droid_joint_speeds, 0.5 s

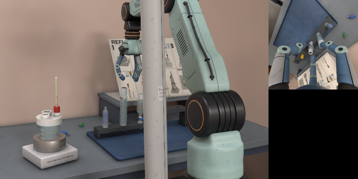R joints 5 24 74 1 75 -13, 544 -45 1132, -1 1 -100, 99 14 -1, 46, tips 0 -31 147, 27 16 147, -26 15 146. Torso joints 289. Base. Camera -776 640 1403, 86 -46 -21, -46 -89 3

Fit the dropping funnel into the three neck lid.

[0.17, 0.24, -0.18, 0.01, -0.07, -0.10, 0.68, 0.000, 0.000, 0.000, 0.000, 0.000, 0.000, 0.000, 0.000, 0.000, 0.000, 0.000, 0.000, 0.000]
